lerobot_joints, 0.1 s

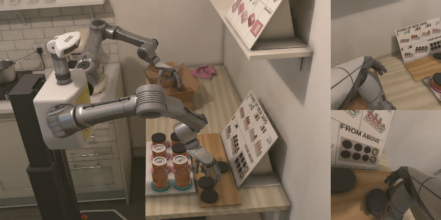R joints 107 39 -125 92 -106 59 -59, 657 -186 61, -1 -1 -100, 77 -64 0, 85, tips 10 0 134, 26 102 135, 7 102 135, -11 43 71. L joints 96 110 -102 121 -87 36 -135, 500 365 227, 4 -34 -94, -99 -13 0, 93, tips 10 3 134, 26 -106 135, 7 -106 135, -11 -44 71. Torso joints 717. Base. Camera 539 -1391 1101, -3 86 -50, 100 1 -5
{"right_j1.pos": 107.0, "right_j2.pos": 39.4, "right_j3.pos": -125.3, "right_j4.pos": 91.7, "right_j5.pos": -105.9, "right_j6.pos": 59.4, "right_j7.pos": -59.1, "right_grip.pos": 82, "right_thumb_x.pos": 10.4, "right_thumb_y.pos": 0.3, "right_thumb_z.pos": 133.5, "right_index_x.pos": 26.0, "right_index_y.pos": 101.7, "right_index_z.pos": 135.3, "right_middle_x.pos": 6.8, "right_middle_y.pos": 101.5, "right_middle_z.pos": 135.3, "right_ring_x.pos": -10.6, "right_ring_y.pos": 43.4, "right_ring_z.pos": 70.9, "left_j1.pos": 95.5, "left_j2.pos": 110.4, "left_j3.pos": -102.4, "left_j4.pos": 120.8, "left_j5.pos": -87.5, "left_j6.pos": 35.5, "left_j7.pos": -135.2, "left_grip.pos": 89, "left_thumb_x.pos": 9.8, "left_thumb_y.pos": 3.2, "left_thumb_z.pos": 133.9, "left_index_x.pos": 25.6, "left_index_y.pos": -105.7, "left_index_z.pos": 134.9, "left_middle_x.pos": 7.0, "left_middle_y.pos": -105.6, "left_middle_z.pos": 135.0, "left_ring_x.pos": -10.7, "left_ring_y.pos": -43.6, "left_ring_z.pos": 71.2, "t1.pos": 717.1, "forward.pos": 0.0, "left.pos": 0.0, "turn_left.pos": 0.0}

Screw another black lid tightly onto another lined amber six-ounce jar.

{"right_j1.pos": 106.7, "right_j2.pos": 39.2, "right_j3.pos": -125.4, "right_j4.pos": 91.6, "right_j5.pos": -106.2, "right_j6.pos": 59.3, "right_j7.pos": -58.8, "right_grip.pos": 82, "right_thumb_x.pos": 10.1, "right_thumb_y.pos": -0.2, "right_thumb_z.pos": 133.6, "right_index_x.pos": 26.0, "right_index_y.pos": 102.1, "right_index_z.pos": 135.3, "right_middle_x.pos": 6.8, "right_middle_y.pos": 101.9, "right_middle_z.pos": 135.2, "right_ring_x.pos": -10.7, "right_ring_y.pos": 43.6, "right_ring_z.pos": 70.5, "left_j1.pos": 95.5, "left_j2.pos": 110.4, "left_j3.pos": -102.4, "left_j4.pos": 120.8, "left_j5.pos": -87.5, "left_j6.pos": 35.5, "left_j7.pos": -135.2, "left_grip.pos": 89, "left_thumb_x.pos": 9.6, "left_thumb_y.pos": 3.2, "left_thumb_z.pos": 133.8, "left_index_x.pos": 25.6, "left_index_y.pos": -105.7, "left_index_z.pos": 134.9, "left_middle_x.pos": 7.0, "left_middle_y.pos": -105.6, "left_middle_z.pos": 135.0, "left_ring_x.pos": -10.8, "left_ring_y.pos": -43.8, "left_ring_z.pos": 71.0, "t1.pos": 717.0, "forward.pos": 0.0, "left.pos": 0.0, "turn_left.pos": 0.0}
